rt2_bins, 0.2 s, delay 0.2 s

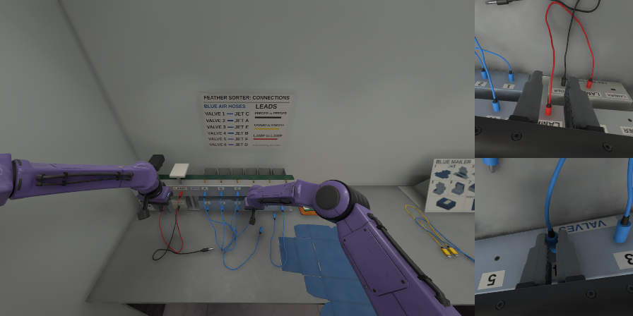R 632 -80 60, 37 0 -93, 1 100 1, 13. L 500 282 251, 13 -1 -99, 9 100 0, 29. Base. Head 0 38. Camera 134 0 787, 79 0 -62, 0 -100 0

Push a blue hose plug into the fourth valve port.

0 129 129 128 128 128 128 255 128 128 128 128 128 128 175 128 128 128 128 128
